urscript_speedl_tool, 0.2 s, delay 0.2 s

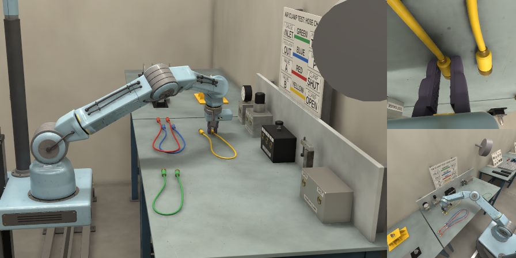R 79 645 2063, -6 97 24, -97 0 -23, 14. Base. Camera 1519, 1 30 96, 100 -2 0

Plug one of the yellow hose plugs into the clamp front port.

speedl(in_tool([0.002, -0.002, -0.083, 0.00, 0.00, 0.00]), a=5)
rq_move(255)
set_base([0.000, 0.000, 0.00])
